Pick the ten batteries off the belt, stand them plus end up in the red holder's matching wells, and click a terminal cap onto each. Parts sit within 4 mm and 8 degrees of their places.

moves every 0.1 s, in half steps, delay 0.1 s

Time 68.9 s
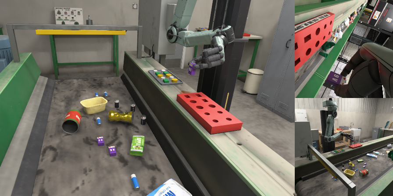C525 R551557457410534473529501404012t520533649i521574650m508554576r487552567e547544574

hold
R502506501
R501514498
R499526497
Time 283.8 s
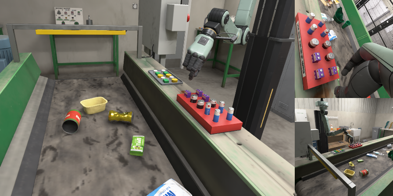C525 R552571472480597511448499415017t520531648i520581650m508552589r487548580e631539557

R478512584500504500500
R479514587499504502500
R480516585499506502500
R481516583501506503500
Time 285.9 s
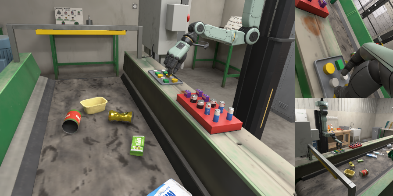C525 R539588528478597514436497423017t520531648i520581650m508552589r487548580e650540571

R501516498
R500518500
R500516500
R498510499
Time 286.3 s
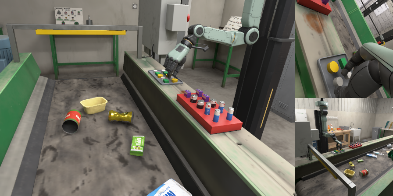C525 R539592528479597514436497423017t520531648i520581650m508552589r487548580e650540571

R501508498
hold
R502504501
hold
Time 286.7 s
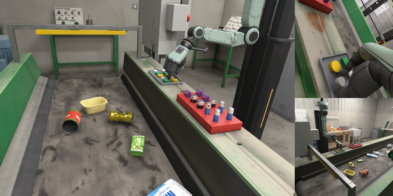C525 R539593528479597514436497423017t519531648i520581650m508552589r487548580e650540571

hold
R499506502t501499501
R497508501
R499510502
R499510502t500501500
Rt500504500i500497500
Rt500504500
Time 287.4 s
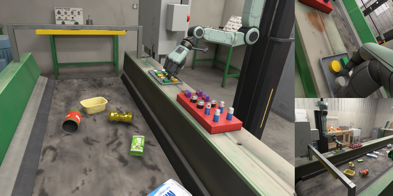C525 R539593528479597515436498423016t519531648i520581650m508552589r487548580e649540571

Rt500504500
Rt501505500i500497500
hold
Rt501505500i500497500
Rt501505500i500497500
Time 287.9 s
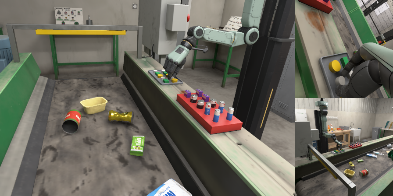C525 R539593528479597515436498423011t518535649i521577650m508552589r487548580e649540571

Rt502505500i500496500
Rt502504499i500497499r500500499
Rt503511497i501491497m500500497r500500497
Rt503517495i502485495m500500496r500500496
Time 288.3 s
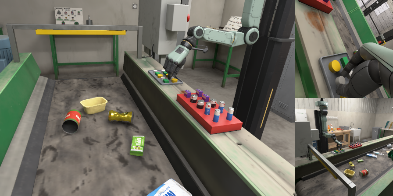C525 R539593528479597515436498423009t517536649i521576650m508552589r487548580e649540571

Rt504518494r500500496
Rt504518495i502485496m500500496r500500496
R498504499m500500496r500500497
R499500502m500500496r500500497
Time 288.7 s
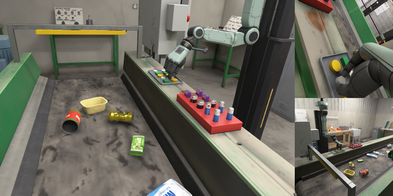C525 R539593528479597515436498423007t517538648i521575650m508553584r487549574e649540571

R499496502m500500496r500501497
R500490500
R500484500t503512497i502490497m500500496r500501497
R500482500t502507498i501494498r500501497
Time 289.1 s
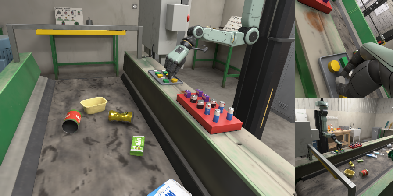C525 R539592528479597514436497423007t518538648i521575650m508553579r487550571e650540571

R500480500m500501497
R501480498r500501498
R501488498r500502499
R500496500
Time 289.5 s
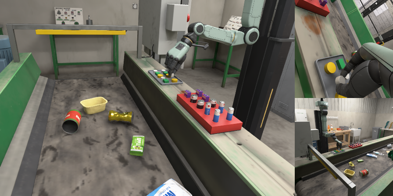C525 R539588528479597514436497423008t518538648i521576650m508554576r487551568e649540571

hold
hold
R499494497
R499486490500498500500
R500476479500496500500
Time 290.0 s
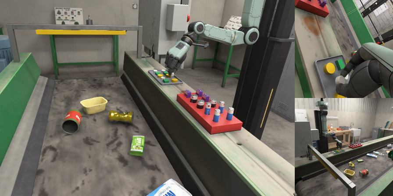C525 R539586528479597514436497423008t519538648i521576650m508554576r487552567e649540571

R501470469498496499500
R503468454497494498500
R503468442496492500500
R504474431497492498500
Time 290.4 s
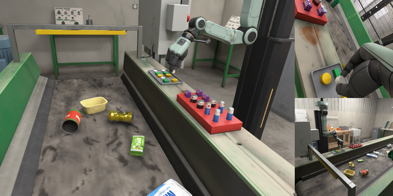C525 R540579517478597511440496420008t519538648i521576650m508554576r487552567e645540570

R504480422497492498500i501492498
R506482419497492498500
R508482420495492497500i501493498
R510484421495492497500t501509498i501491498
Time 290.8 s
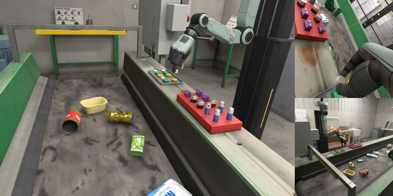C525 R541575501479597509444495417008t519538648i521576650m508554576r487552567e637540566

R512488422497492498500t501511497i501489497
R512488422497492498500t501509498i501491498
R511484419495494497500t502511498i502489497
R511486419497494498500t502512497i502488496
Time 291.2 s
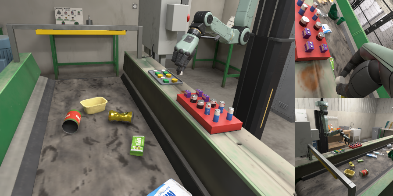C525 R543572483480598505449494414008t518538648i521575650m508554576r487552567e630539559

R511488419497494498500t502514496i502486496
R511486419497494498500t502516495i502485495
R512484422497496498500t502517495i502484495
R513484423497496498500
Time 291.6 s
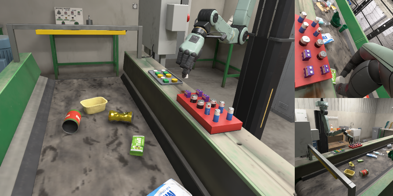C525 R546569465482598503452494412007t518538648i521575650m508554576r487552567e624537550

R516486422498496499500
R517488420498496499500
R518488418
R519490421498498499500
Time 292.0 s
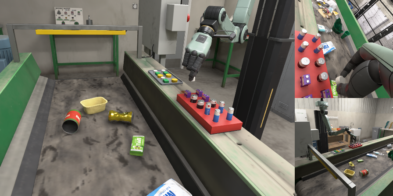C525 R550566447483598502454494411007t518538648i521575650m508554576r487552567e620534539

R519492421498498499500
R520494419498498499500
R522496420498498499500
R523502421498498499500
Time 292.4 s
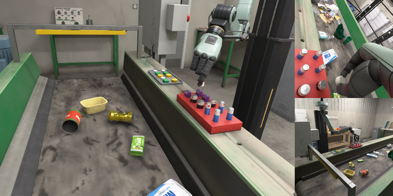C525 R554565429484599502455494411007t518538648i521575650m508554576r487552567e617528527

R523508426500498500500
R525514431501498498500
R522520441
R517526457
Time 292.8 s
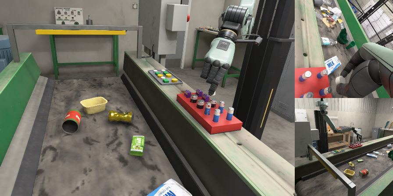C525 R560567413485599503456496410007t518538648i521575650m508554576r487552567e616522516

R513528473
R506526490
R504522497500498500500
R500516500t502513496i502486496
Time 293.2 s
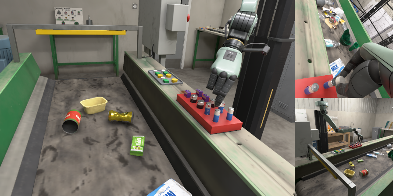C525 R562574407485599503457496410007t518538648i521575650m508554576r487552567e616520513

R500508500t502508498i501491498
Rt502506498i501493498
hold
hold
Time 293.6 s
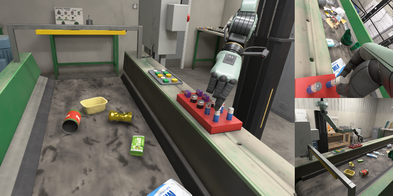C525 R562575407485599503457496410008t518537648i521575650m508554576r487552567e616520513

hold
R498502499501502503500
R498506499503502504500
R501506498
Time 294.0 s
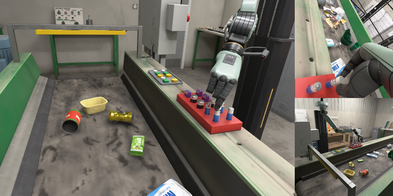C525 R562575407484599503457496410008t518537648i521575650m508554576r487552567e616520513

R500506500
R500504500
R500504500
hold
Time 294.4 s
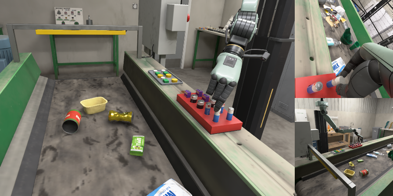C525 R562576407483599504457496410008t518537648i521575650m508554576r487552567e616520513

R501502498
R503502499501500503500
R503502499502500505500
R503502499502500505500
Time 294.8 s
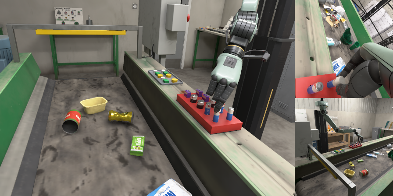C525 R562577407482598504457496410008t518537648i521575650m508554576r487552567e617520512

R503502499503500506500
R503504499504500509500
R503504499504500509500
hold
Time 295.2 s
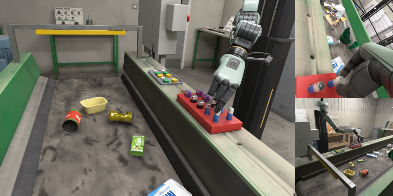C525 R563578407476597507457496410008t518537648i521575650m508554576r487552567e618520512

hold
hold
hold
R500502500502500501500
R500504500503500504500t500508498
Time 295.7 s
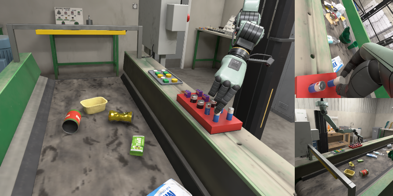C525 R563578407475597507457496410008t518537648i521575650m508554576r487552567e619520511

R500504500
R502506501
R501506503
R499508502i501492498
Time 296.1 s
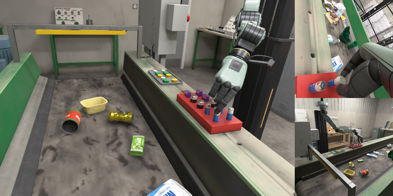C525 R563579407474596508457496410008t517537648i521575650m508554576r487552567e619520511

Rt502510498i501491497
R500508500t503512498i502489497
Rt503514497i502487496
Rt503515496i502486496
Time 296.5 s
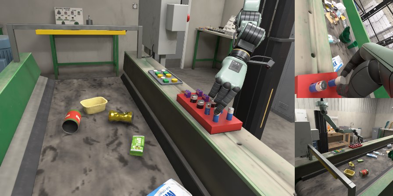C525 R563579407474596508457496410007t517538648i521574649m508554576r487552567e619519511

Rt502513496i502488496
Rt502514496i502486496
Rt503516495i503484495
R500500500
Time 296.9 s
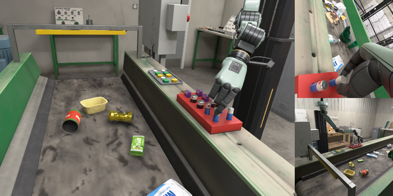C525 R563580407474596508457496410006t517539648i521574649m508554576r487552567e619519511

R500498500
R500496500t503513496i501487496
R500494500t502507498i500492498
R498494499t502506499i500494499
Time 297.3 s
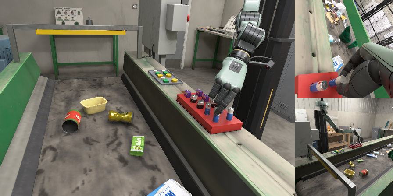C525 R563579407474596508457496410006t518538648i521574649m508554576r487552567e619520511

R497494501
R499496502
Ri501493498
hold
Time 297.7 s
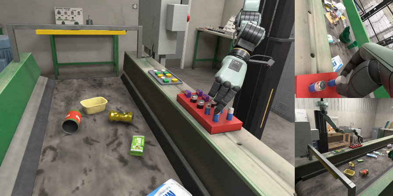C525 R563578407474596508457496410007t518538649i521575650m508554576r487552567e619520511

hold
hold
R500502500t501509498i501492498
R500506500t501511497i502490497
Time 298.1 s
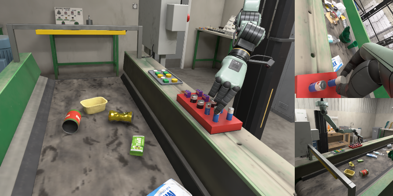C525 R563578407474596508457496410007t518538649i521575650m508554576r487552567e619520511

R500506500i502489497
R500506500t501513497i502488497
R500506500
R499506502t502514496i501487496
